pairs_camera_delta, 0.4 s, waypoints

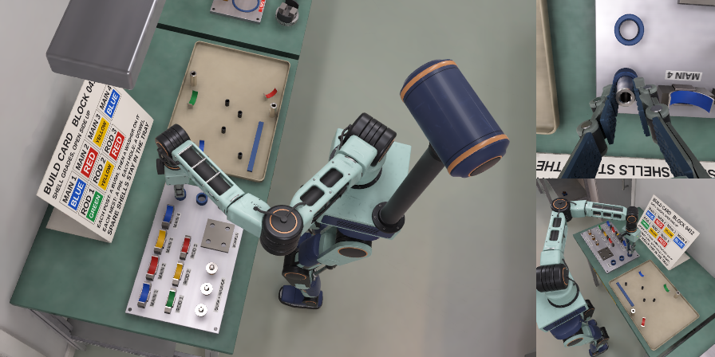R -256 26 1693, -8 42 91, 12 91 -41, 21. Base. Camera 1641, 10 -42 -90

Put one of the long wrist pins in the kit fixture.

position x=-1 y=+0 z=+1 rotation rx=+0.1 ry=-0.1 rz=+0.0 grip=+13 | base forward=+0 left=+0 turn_left=+0.0
